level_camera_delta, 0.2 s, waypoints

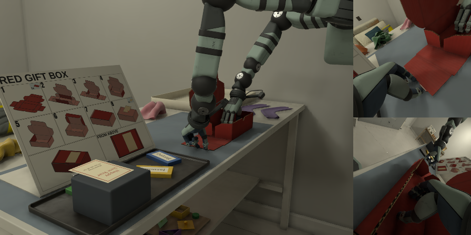R 225 329 1221, -1 100 0, -59 0 -81, 46, tips 13 5 104, 18 62 104, 3 64 104, -11 68 102. L 80 330 988, 37 91 21, 70 -12 -70, 11, tips 12 -22 104, 13 -53 104, 5 -37 62, -8 -33 56. Base. Camera 1123, 0 23 97, 100 -1 0

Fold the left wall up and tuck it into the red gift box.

R505517503500500499485t500511500i500501501m500501500r500500500 L505501505517502489504t500500500i500491502m500500500r500500500 B500500500
